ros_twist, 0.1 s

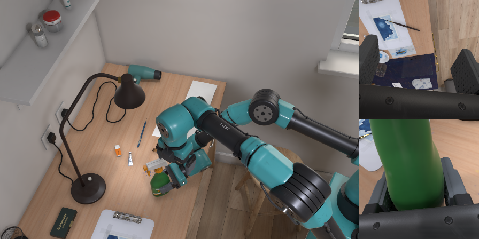R 751 171 67, 53 82 -21, 84 -55 0, 51. L 600 260 470, 0 0 -100, -100 9 0, 94. Camera 191 852 1551, 35 -53 -77, -86 -51 -3

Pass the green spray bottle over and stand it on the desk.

right_twist: {linear: {x: -0.001, y: 0.002, z: -0.012}, angular: {x: 0.00, y: 0.00, z: 0.00}}
right_gripper: {position: 0.045}
left_twist: {linear: {x: 0.000, y: 0.000, z: 0.000}, angular: {x: 0.00, y: 0.00, z: 0.00}}
left_gripper: {position: 0.094}
